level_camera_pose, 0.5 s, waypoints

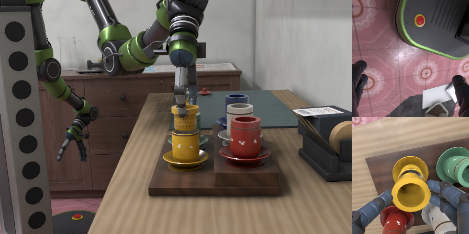R 13 183 858, 0 100 0, 17 0 99, 49, tips 0 -33 145, 12 32 146, -12 34 146. L -509 629 1858, -15 95 -26, -55 -30 -78, 126, tips 0 75 145, 12 -74 147, -12 -74 147. Base. Camera 1114, -1 23 97, 100 3 0
R503546464500600500517500599049t500500500i500500500m500500500 L373657715485595474445470422126t500500500i500500500m500500500 B500500500

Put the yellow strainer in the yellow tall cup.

R503556465500600500517500599035t500513497i500489498m500488498
